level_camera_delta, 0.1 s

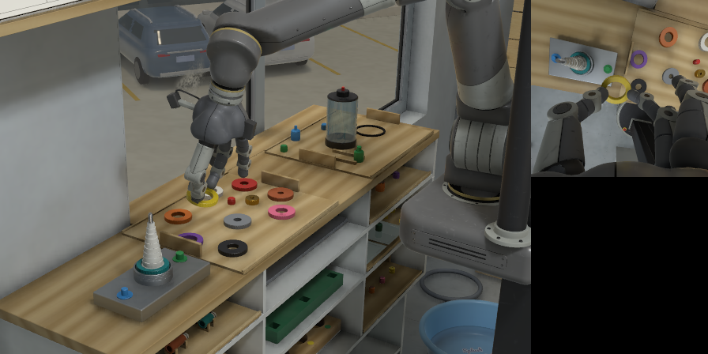R -101 634 1448, -20 97 13, 40 -4 92, 31, tips 0 -31 176, 30 95 176, 0 23 178, -30 97 176. Base. Camera 812, 0 39 92, 100 -1 0

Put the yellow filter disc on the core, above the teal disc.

R482493457503490500485t500511497m500484494r500500500
